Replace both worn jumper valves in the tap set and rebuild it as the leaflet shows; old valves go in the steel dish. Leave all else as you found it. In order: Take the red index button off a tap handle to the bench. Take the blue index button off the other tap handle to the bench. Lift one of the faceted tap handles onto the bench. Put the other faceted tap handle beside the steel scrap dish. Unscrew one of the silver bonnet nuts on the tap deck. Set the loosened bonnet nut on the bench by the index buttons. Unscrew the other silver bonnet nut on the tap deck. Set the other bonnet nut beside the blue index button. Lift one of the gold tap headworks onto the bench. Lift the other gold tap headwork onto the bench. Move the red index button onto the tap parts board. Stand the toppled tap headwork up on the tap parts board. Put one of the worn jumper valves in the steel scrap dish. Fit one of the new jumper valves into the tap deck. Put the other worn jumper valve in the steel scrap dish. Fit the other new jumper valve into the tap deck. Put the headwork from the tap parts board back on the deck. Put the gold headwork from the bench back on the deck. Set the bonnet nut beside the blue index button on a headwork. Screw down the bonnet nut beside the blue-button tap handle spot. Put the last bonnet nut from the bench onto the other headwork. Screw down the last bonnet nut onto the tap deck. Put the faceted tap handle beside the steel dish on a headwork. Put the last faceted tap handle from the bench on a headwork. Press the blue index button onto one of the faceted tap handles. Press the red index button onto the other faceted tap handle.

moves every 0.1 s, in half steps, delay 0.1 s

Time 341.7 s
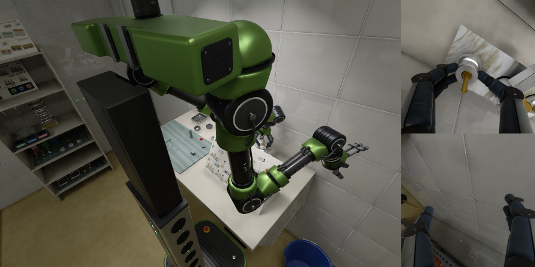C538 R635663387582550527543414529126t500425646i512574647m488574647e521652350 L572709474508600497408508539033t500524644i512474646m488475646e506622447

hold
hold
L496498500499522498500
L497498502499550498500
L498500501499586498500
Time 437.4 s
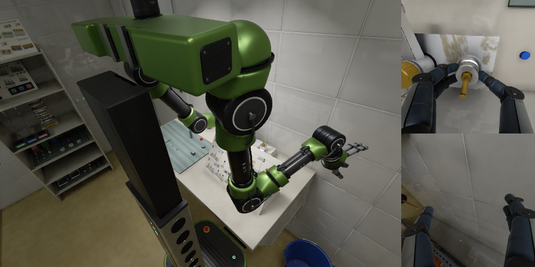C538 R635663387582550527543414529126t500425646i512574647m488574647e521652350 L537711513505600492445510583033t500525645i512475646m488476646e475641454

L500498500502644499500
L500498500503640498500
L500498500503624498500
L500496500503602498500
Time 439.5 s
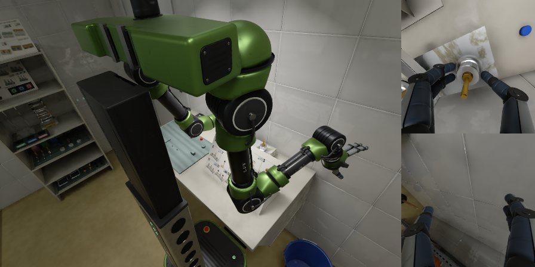C538 R635663387582550527543414529126t500425646i512574647m488574647e522652350 L537711513504599491466510593046t500532645i512469647m488469647e471644451

L495498499501364502500
L495498499499380503500
L495496499499402503500
L496496500499436503500
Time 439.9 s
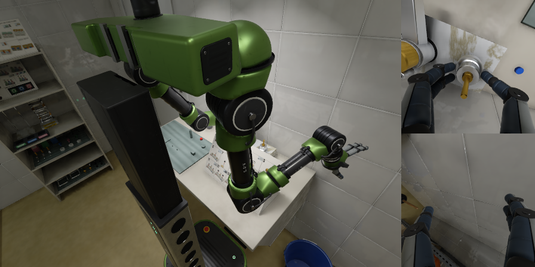C538 R635663387582550527543414529126t500425646i512574647m488574647e521652350 L537711513509600496412510547047t500533645i512469647m488468647e478639456

L497496499501464502500
hold
hold
hold
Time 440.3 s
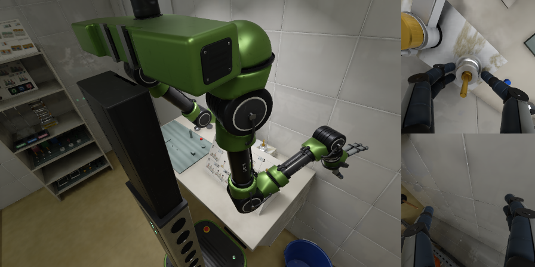C538 R635663387582550527543414529126t500425646i512574647m488574647e521652350 L537711513508600499403509521047t500533645i512469647m488468647e481637459

hold
Lt500497501i500504500m500505500
Lt500496501i500505500m500506500
Li500505500
Lt500495500i500505500m500506500
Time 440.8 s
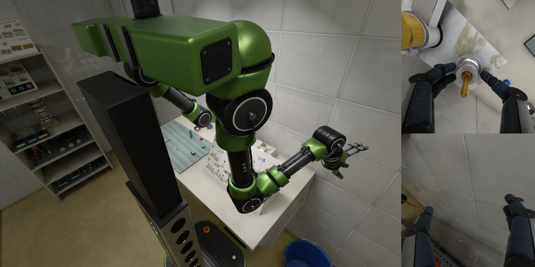C538 R635663387582550527543414529126t500425646i512574647m488574647e521652350 L537711513508600499402508520042t500531646i512471647m488471647e481636459

Lt500494500i500505500m500506500
Lt500494500i500505500m500501500
Lt500496499i500503499m500504499
Lt500490496i500507497m500509497
Lt500486495i500511497m500513496
Lt500489496i500509497m500510497
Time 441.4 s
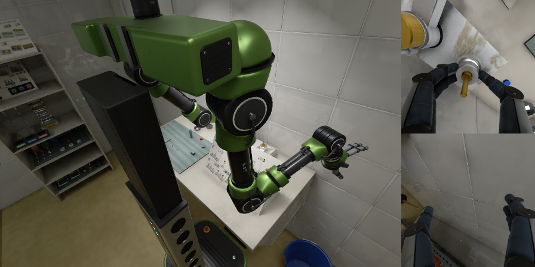C538 R635663387582550527543414529126t500425646i512574647m488574647e521652350 L537711513508600499402508520035t500526646i512475647m488474647e481636459

L497498499499504498500t500488497i500510498m500511497
L497500499499522498500t500487496i500511497m500512497
L498500501497546499500t500485495i500512497m500513496
L498500501499578498500
L501500502500604500500
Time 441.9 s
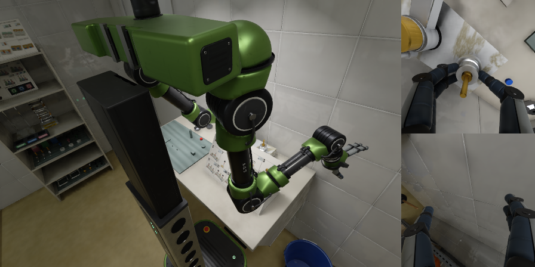C538 R635663387582550527543414529126t500425646i512574647m488574647e521652350 L537711513509600497405509529033t500526645i512475646m488475647e480637458

L501500502502624499500m500513496
L501500502502636499500t500484495i500513496m500514496
L501500502502640499500
L500500500502642499500
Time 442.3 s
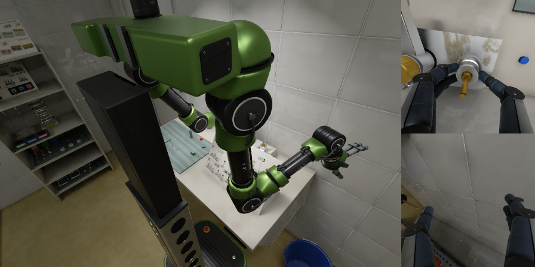C538 R635663387582550527543414529126t500425646i512574647m488574647e521652350 L537711513506599492437510577033t500526645i512476646m488476646e475641454

L500500500503642498500
L500500500503640498500
L500500500503624498500
L500500500502602496500
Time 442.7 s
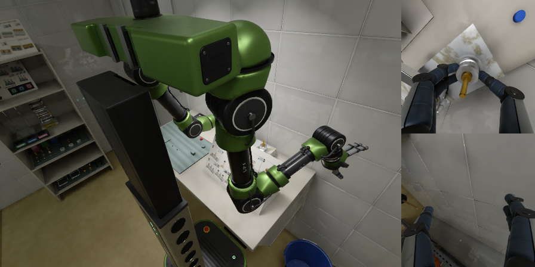C538 R635663387582550527543414529126t500425646i512574647m488574647e522652350 L537711513499599490508510599033t500526645i512476646m488476646e468645449

L500500500501566497500
L498500501501536497500
hold
hold
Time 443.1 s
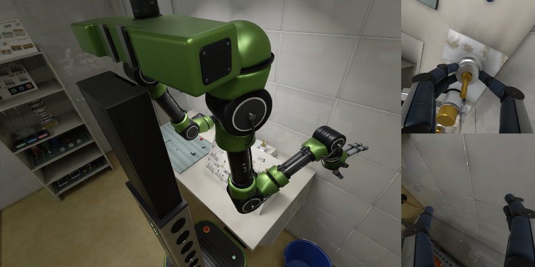C538 R635663387582550527543414529126t500425646i512574647m488574647e522652350 L538711513496600492550509586033t500526645i512475646m488476647e464647448

hold
hold
L498498501500494500500t500488497i500510498m500511498
L498498501500488500500t500496499i500503499m500504499
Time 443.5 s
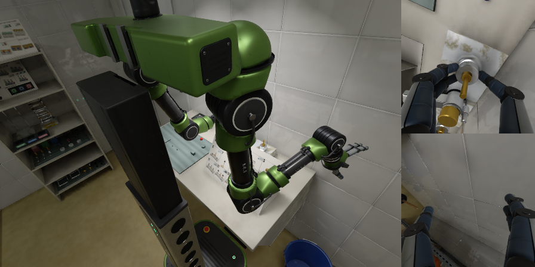C538 R635663387582550527543414529126t500425646i512574647m488574647e522652350 L538711513496600492552509585033t500525645i512475646m488476647e464647448

L498498501500470500500t500501500i500499500m500499500
L497498499500450500500t500502500i500498500m500498500
L497498499500422500500t500504500i500497500m500497500
L497498499498396501500t500504500i500496500m500497500
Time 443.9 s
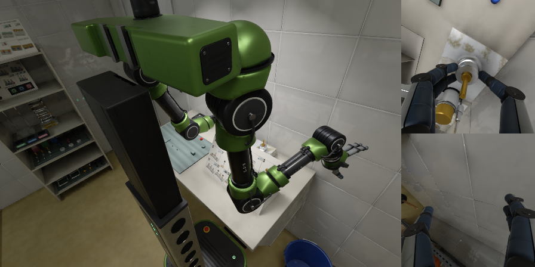C538 R635663387582550527543414529126t500425646i512574647m488574647e522652350 L537711513497600491537509593037t500527645i512473647m488473647e464647448

L496498500499378503500t500505500i500495500m500496499
L496498500501368502500i500497500
L496498500501362502500m500498500
L497498499501360502500
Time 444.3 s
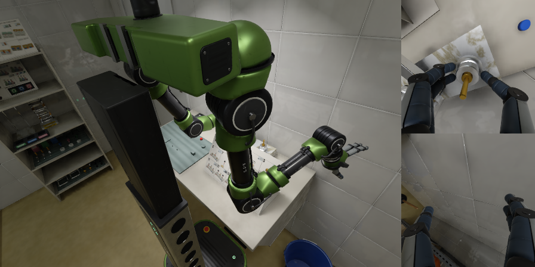C538 R635663387582550527543414529126t500425646i512574647m488574647e522652350 L537711513503599490475511596046t500532645i512469647m488469646e470644450

L496496500501360502500
L496498500500364504500
L495498499500380504500
L495496499500402504500
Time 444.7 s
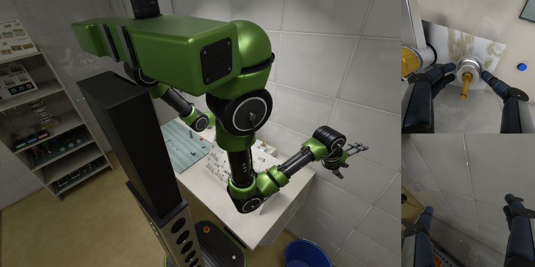C538 R635663387582550527543414529126t500425646i512574647m488574647e522652350 L537711513509599494417510554047t500533645i512469647m488469647e477640455

L495496499499434503500
hold
L497498499
hold
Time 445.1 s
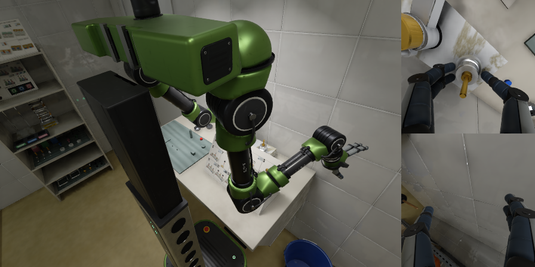C538 R635663387582550527543414529126t500425646i512574647m488574647e521652350 L537711513509600498403509521047t500533645i512469647m488469647e481636459

hold
hold
Lt500497501i500504500m500505500
Lt500496501i500505500
Li500505500m500505500
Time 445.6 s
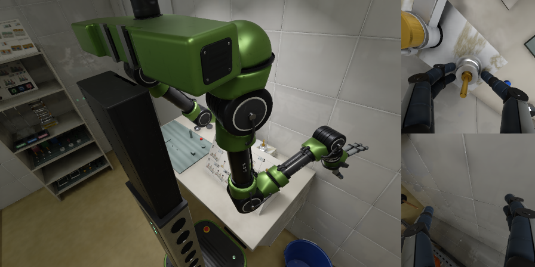C538 R635663387582550527543414529126t500425646i512574647m488574647e521652350 L537711513509600497403509520044t500532645i512470647m488470647e481636460

Lt500495500i500505500m500506500
Lt500494500i500505500m500505500
Lt500494500i500499500m500506500
Lt500496499i500503499m500503499
Lt500490496i500508497m500508497
Lt500484494i500514496m500513496
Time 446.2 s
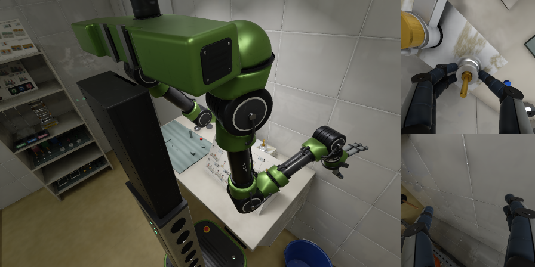C538 R635663387582550527543414529126t500425646i512574647m488574647e521652350 L537711513509600497403509520036t500527646i512473647m488475647e481636460

Lt500484494
L499498498500504500500i500514497m500514496
L499498498502520499500
L500498500502544499500
L500498500502576499500m500513496
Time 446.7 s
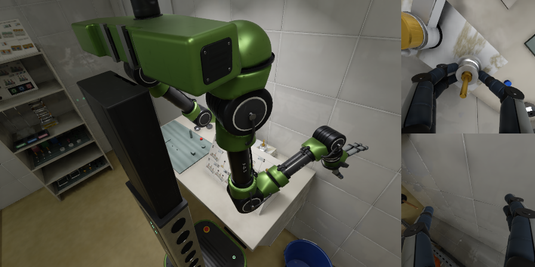C538 R635663387582550527543414529126t500425646i512574647m488574647e521652350 L537711513509600497403509523033t500526645i512475646m488476647e481636459

L498498501503606501500
L498498501503626501500
L499498503503636501500
L501498502503640501500
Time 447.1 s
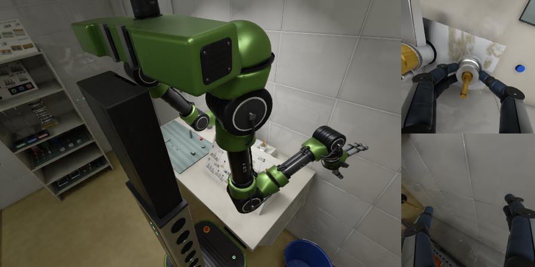C538 R635663387582550527543414529126t500425646i512574647m488574647e521652350 L537711513507600494424510565033t500526645i512475646m488476646e477640455

L500498500502642499500
L500498500502642499500
L499498498502640499500
L497498499503626498500
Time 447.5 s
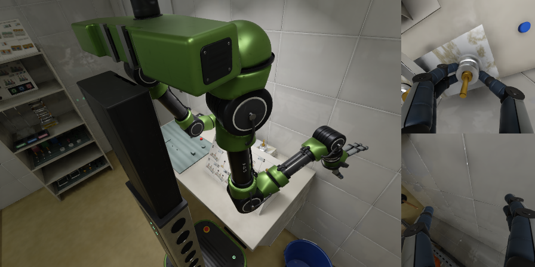C538 R635663387582550527543414529126t500425646i512574647m488574647e522652350 L538711513501599490489510599033t500526645i512475647m488477646e470644450

L493498500503604498500i500515495m500508497
L488498503503568498500
L485498507502538499500t500486496i500516496m500507498
hold
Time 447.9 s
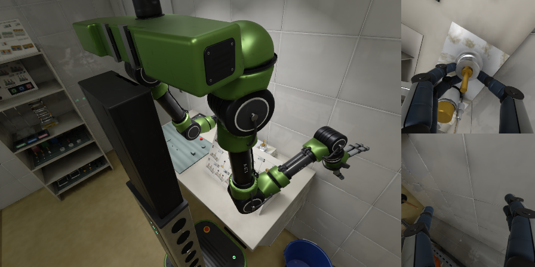C538 R636663387582550527543414529126t500425646i512574647m488574647e521652350 L539711512496600492545509589029t500523644i512472647m488482645e465647448

hold
hold
hold
L487498505t500490497i500512497m500508497
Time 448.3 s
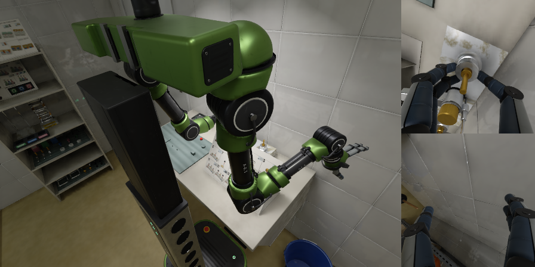C538 R635663387582550527543414529126t500425646i512574647m488574647e521652350 L539711512496600493552508585030t500523644i512472647m488480646e464647448

Lt500497499i500504499m500503499
Lt500501500i500499500m500499500
L485494506t500502500i500498500m500498500
L482482509501496502500t500503500i500497500m500498500
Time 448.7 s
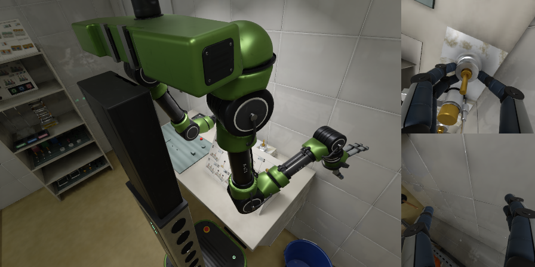C538 R635663387582550527543414529126t500425646i512574647m488574647e521652350 L539711513496600493552508585034t500525644i512471647m488477646e464647448

L474470515500490500500t500504500i500496500m500498499
L448466533500474500500t500513500i500489499m500488499
L420470553502456499500t500517501i500488500m500482499
L394486568502442499500t500513501i500491500m500484500
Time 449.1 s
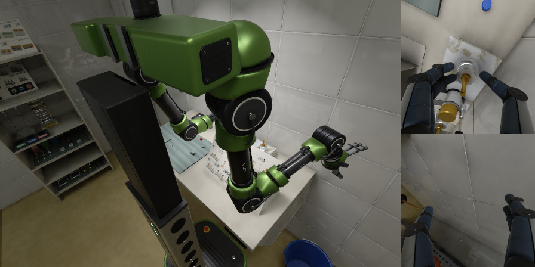C538 R635663387582550527543414529126t500425646i512574647m488574647e521652350 L534707516497600493546507589049t500533645i512465647m488469646e462647448

L380500576502434499500m500492500
L376510581504432500500i500499499m500499500
L374518582504430500500
L374522582505430501500
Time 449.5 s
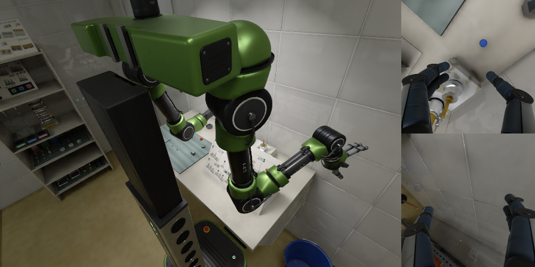C538 R635663387582550527543414529126t500425646i512574647m488574647e522652350 L516707528500600494513506599068t500543646i512458647m488457646e458648448

L374526582504430502500
L374528582504430502500
L374532582504430502500
L376532581505432501500
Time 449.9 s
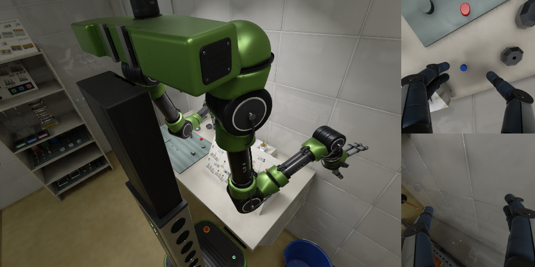C538 R635663387582550527543414529126t500425646i512574647m488574647e522652350 L497711541501600496476505597068t500543646i512458646m488458646e455648452

L376534581505432501500
L376534581505434504500
L378536580505436504500
L389534571503442505500
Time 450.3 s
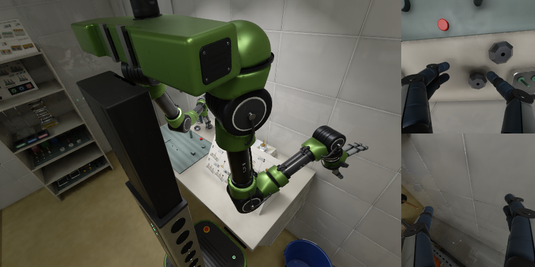C538 R635663387582550527543414529126t500425646i512574647m488574647e522652350 L478717554502600498443503582068t500543646i512458646m488458646e454645460

L404528562504450502500
L434518542502466503500
hold
L485502506501492502500
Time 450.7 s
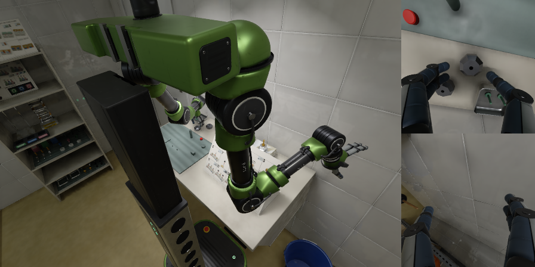C538 R635662387582550527543414529126t500425646i512574647m488574647e522652350 L464721563501600500424501565068t500543646i512458646m488458646e453640472

hold
hold
hold
L501522497
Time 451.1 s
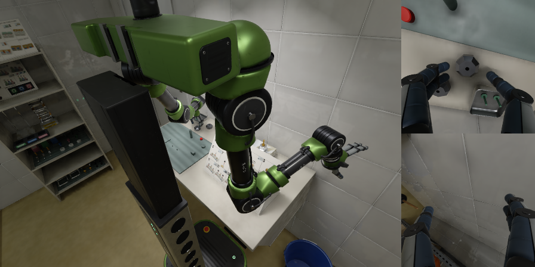C538 R635663387582550527543414529126t500425646i512574647m488574647e522652350 L463722563500600500423500564068t500543646i512458646m488458646e453639473

L502544499
L501556497
L501552497
L501534497
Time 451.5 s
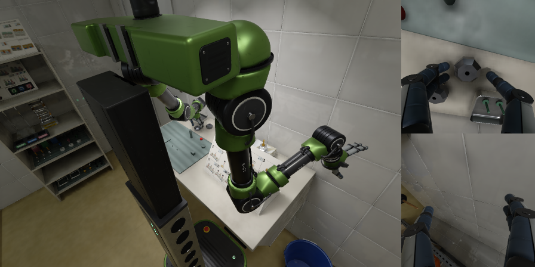C538 R635663387582550527543414529126t500425646i512574647m488574647e522652350 L464728564500600500423500564068t500543646i512458646m488458646e454638476

hold
hold
hold
hold
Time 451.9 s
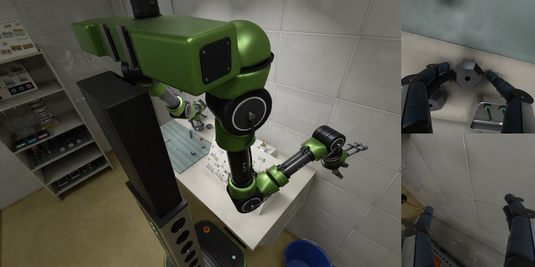C538 R635662387582550527543414529126t500425646i512574647m488574647e522652350 L464731564500600500423500564068t500543646i512458646m488458646e454636479

hold
Lt500495500i500505500m500505500
hold
Lt500495500i500505500m500505500
Lt500495500i500505500m500505500
Lt500495500i500505500m500505500
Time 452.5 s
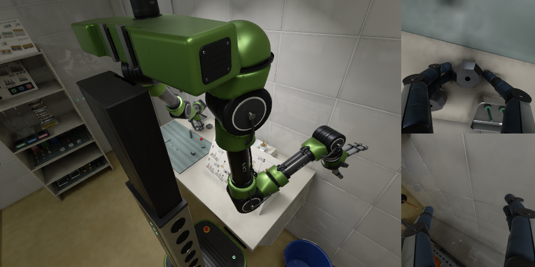C538 R635663387582550527543414529126t500425646i512574647m488574647e522652350 L464731564500600500423500564059t500539646i512462646m488462646e455636479

Lt500495500i500505500m500505500
Lt500495500i500505500m500505500
Lt500495500i500505500m500505500
Lt500500499i500499500m500501500
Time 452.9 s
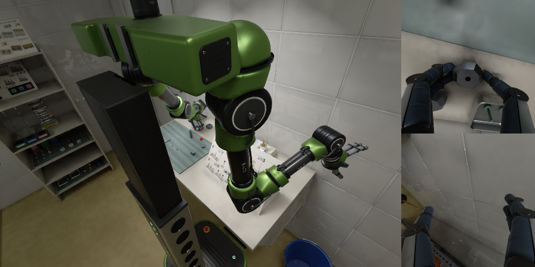C538 R635663387582550527543414529126t500425646i512574647m488574647e522652350 L464731563500600500423500564049t500533646i512467647m488467646e455636479

Lt500496499i500503500m500502500
Lt500491498i500506499m500505499
Lt500488497i500509498m500508498
hold
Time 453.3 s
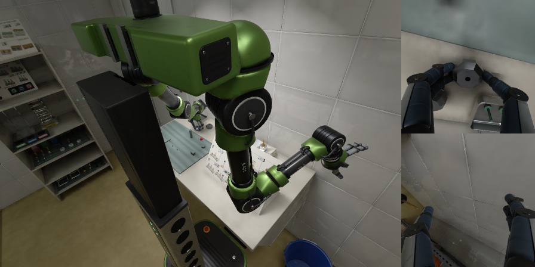C538 R635663387582550527543414529126t500425646i512574647m488574647e522652350 L464731563500600500423500564048t500532645i512467647m488467646e454636479

Lt500489498i500510498m500509498
L501488497
L504470495
L519446484501504502500m500509499
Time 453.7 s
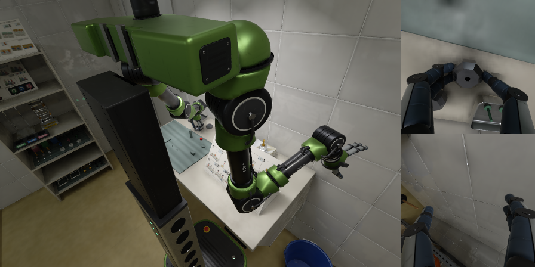C538 R635663387582550527543414529126t500425646i512574647m488574647e522652350 L464731563500600500423500564047t500532645i512468646m488468646e454636478

L543424467503508501500
L567412448500512500500
L589408435500516500500
L600412426500520500500
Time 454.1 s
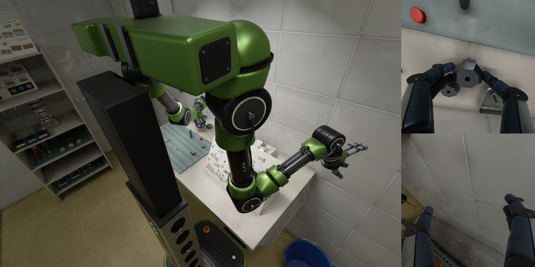C538 R635662387582550527543414529126t500425646i512574647m488574647e522652350 L471720559500600501425499567047t500532645i512468646m488468646e454641470

L609418421500522500500
L612424419499524498500
L614428418497524499500
L616432417497524499500
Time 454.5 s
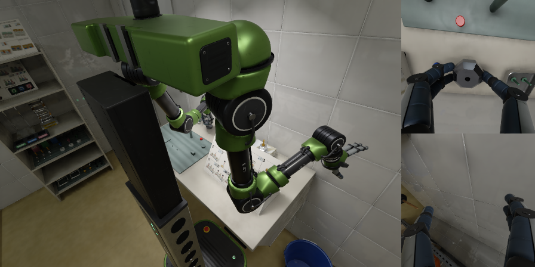C538 R635663387582550527543414529126t500425646i512574647m488574647e522652350 L487708547500600501434499575047t500532645i512468646m488468647e456645459

L617438416498526501500
L619440415500526500500
L619444415500526500500
L620450412499526498500
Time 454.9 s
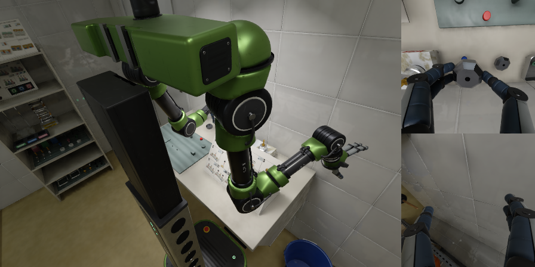C538 R635663387582550527543414529126t500425646i512574647m488574647e522652350 L506698535499600501445499583047t500532645i512468646m488468647e460646454

L621454414499528498500
L623464413497528499500
L621474414497528499500
L605494423499522498500
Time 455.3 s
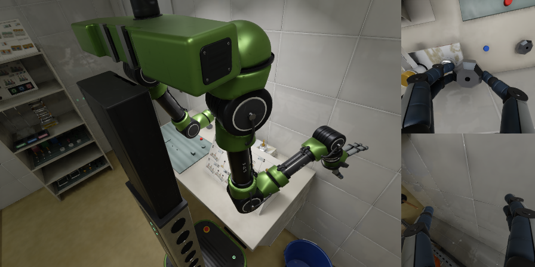C538 R635663387582550527543414529126t500425646i512574647m488574647e522652350 L525691522499600501457499590047t500532645i512468646m488468647e465646450

L576516443500516500500
L547524465500510500500
L522520482
hold
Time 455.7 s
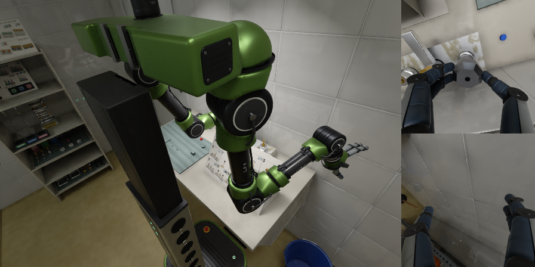C538 R635663387582550527543414529126t500425646i512574647m488574647e522652350 L537693513499600501465499594047t500532645i512468646m488468647e471644449

hold
hold
L497498499499500498500
hold
L497498499
